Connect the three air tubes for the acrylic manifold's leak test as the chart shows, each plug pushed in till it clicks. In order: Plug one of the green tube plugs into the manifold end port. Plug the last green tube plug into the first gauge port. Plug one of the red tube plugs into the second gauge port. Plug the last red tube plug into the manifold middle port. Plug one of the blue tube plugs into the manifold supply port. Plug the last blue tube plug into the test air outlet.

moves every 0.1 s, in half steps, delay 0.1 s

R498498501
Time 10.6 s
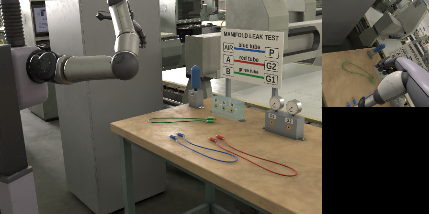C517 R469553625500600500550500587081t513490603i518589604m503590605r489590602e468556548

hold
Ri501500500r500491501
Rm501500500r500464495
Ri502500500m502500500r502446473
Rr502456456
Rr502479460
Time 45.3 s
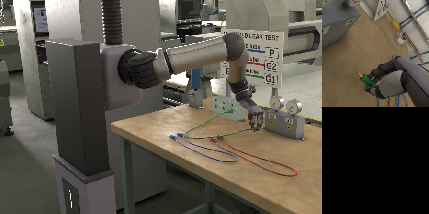C517 R585632603500600499550500414007t512528605i520548606m505547605r492537547e553548564

hold
hold
hold
R510496518501498497500
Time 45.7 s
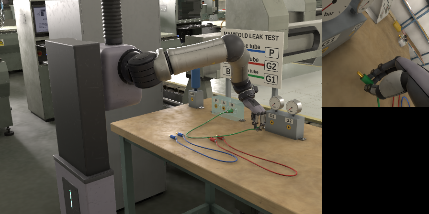C517 R588632605500600499551500414007t512528605i520548606m505547605r492537547e553549566

R522496535
R533496548501496497500
R536496549501498497500
R536496545
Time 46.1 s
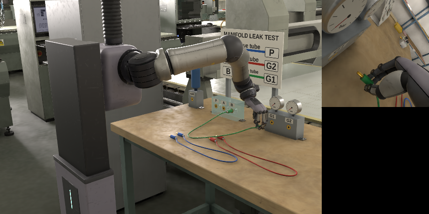C517 R591632609500600500552500414007t512528605i520548606m505547605r492537547e552550570

R534496537
R523498524
hold
hold
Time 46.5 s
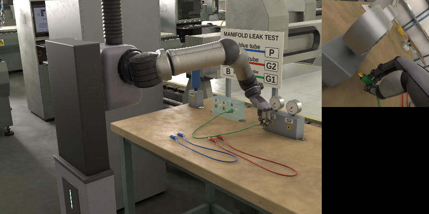C517 R597632615501600500552500415007t512528605i520548606m505547605r492537547e551553576

R498496501502498499500
hold
hold
hold
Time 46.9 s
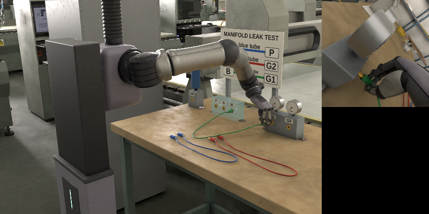C517 R597632616501600501553500415007t512528605i520548606m505547605r492537547e551554577

R504498505
R507498508
R510500511
R510500511
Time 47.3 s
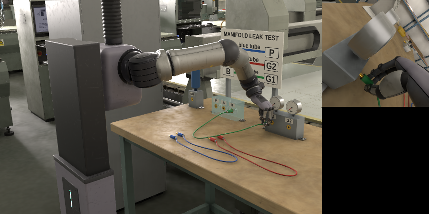C517 R598632616501600501553500415007t512528605i520548606m505547605r492537547e551554577

R512500511
R515498512
hold
R509498514
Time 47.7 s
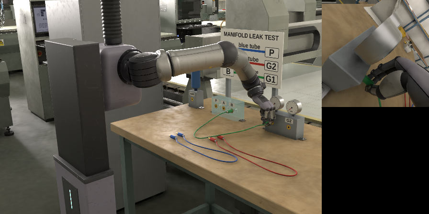C517 R600632617501600501553500415007t510528604i519548606m504548606r492537547e550556579

hold
Rt507517494m500488494
R506496513
hold
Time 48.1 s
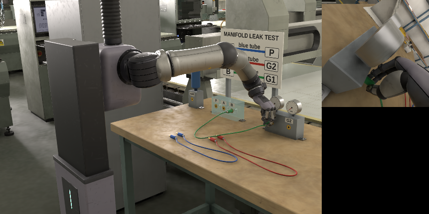C517 R600632617501600500552500415007t508529604i519548606m504550607r492537547e550557580

R506496513
hold
R498496507t508517494m501487493
R490496501
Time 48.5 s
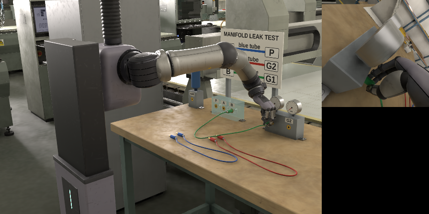C517 R600632617501600500552500415007t508529604i519548606m503549607r492537547e550557580

R480496492
R471498483
R455498469t505516495i499490496m500490496
R443498458t503513496i499491497m500493497
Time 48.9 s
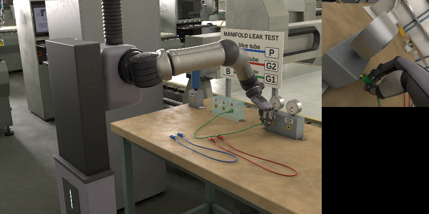C517 R597632616501600501553500415007t513528605i520548606m505547605r492537547e551554577

R438498456t502515495i498491496m499493496
R443498456t502517494i497490496m499492496
R460498469t502519493m499491495
R477498482t502520493i498489496
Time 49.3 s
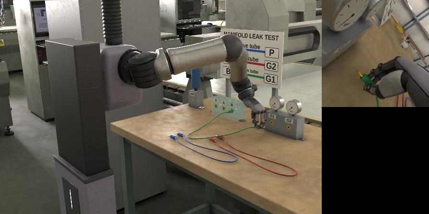C517 R588632609502600501553500415008t513527605i520548606m505546605r492537547e552549569

Rt502517494i498490496m499492496
Rt502514495i498491497m500494497
Ri498492497m500494497
hold
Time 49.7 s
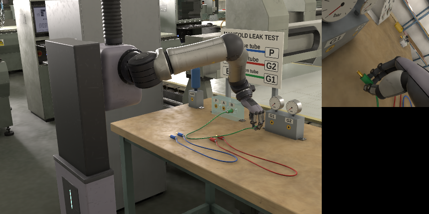C517 R586632607501600501553500415008t513527605i521548606m505546605r492537547e552548566

R506498506t501515495
R521500518499494498500
R536500530499490498500
R544498536501490497500
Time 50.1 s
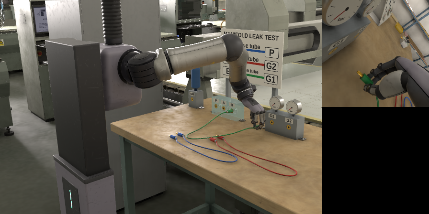C517 R588632608501600501554500416008t513527605i521548606m505547605r492537547e552548567

R544496536502492499500
R539496533
R533498529m499493497
R525498523
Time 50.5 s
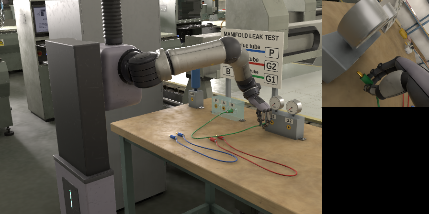C517 R596632614501600502557501418008t513527605i521548606m505547605r492537547e552551573

R521498518m499494497
R518498515
R513498513499500498500
R508498510
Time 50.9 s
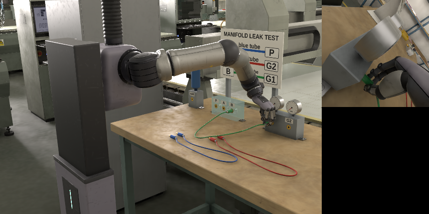C517 R600632617501600502558501418008t512527605i521548606m504547605r492537547e551554577

Ri498491497
Rt503517495m500493497
Rt503519493i498489496m500492496
Rt503520493
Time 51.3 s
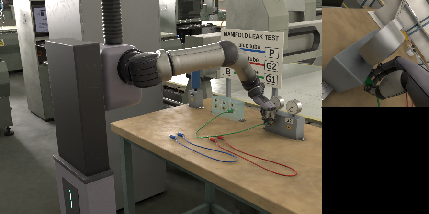C517 R601632618502600501558500418008t512527605i521548606m504547605r492537547e550555579

Rt503522491i497487495m500490495
R501498504t505530485i495483492m500486492
R504498507t505531485m500485492
R506498511i495482492
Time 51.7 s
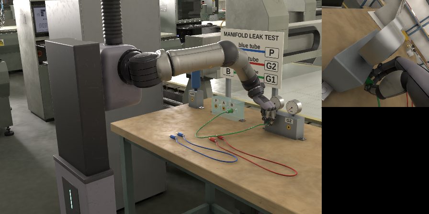C517 R601632618502600501558500418007t512528604i520548606m505547605r492537547e550555579

R508496512i497481491m499484491
R510496516
R511496520t505532484i493484493
R513496519i496482492m501485492
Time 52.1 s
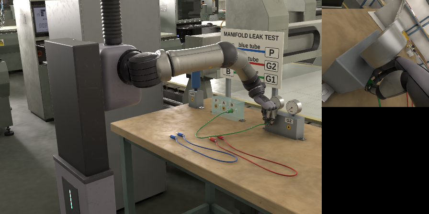C517 R602632619501600501557500418007t511528604i520548606m503547605r492537547e550556580

R515496520
R513494519
Rt509530485i498480491
R506492513i499479490
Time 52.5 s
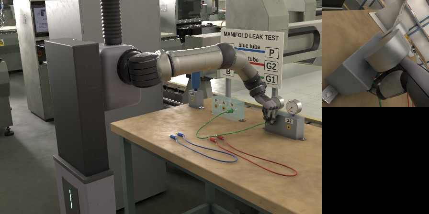C517 R603632620501600501557500418007t508529604i516549606m501548606r492537547e549558582

hold
R501494508t507531484i498481491m503484490
R497496503
R493498498
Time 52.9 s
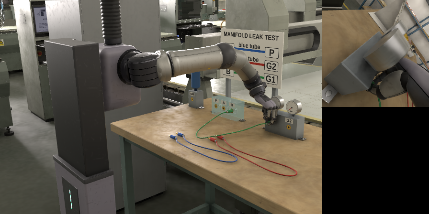C517 R602632620501600501557500418007t510529604i520549606m504548606r492537547e549558582

R492498494
hold
hold
hold
